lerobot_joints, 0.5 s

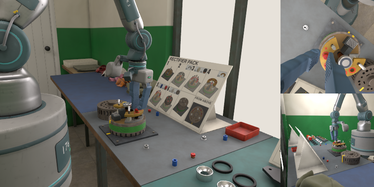R joints -24 28 129 7 24 -23, 399 175 121, -3 4 -100, -65 75 5, 20. Torso joints 255. Camera 328 -632 399, 10 96 -27, 99 -11 0
{"j1.pos": -23.8, "j2.pos": 28.3, "j3.pos": 128.9, "j4.pos": 6.6, "j5.pos": 23.7, "j6.pos": -23.2, "grip.pos": 22, "t1.pos": 255.0}

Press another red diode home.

{"j1.pos": -23.8, "j2.pos": 29.0, "j3.pos": 128.8, "j4.pos": 6.8, "j5.pos": 23.1, "j6.pos": -23.4, "grip.pos": 22, "t1.pos": 254.9}
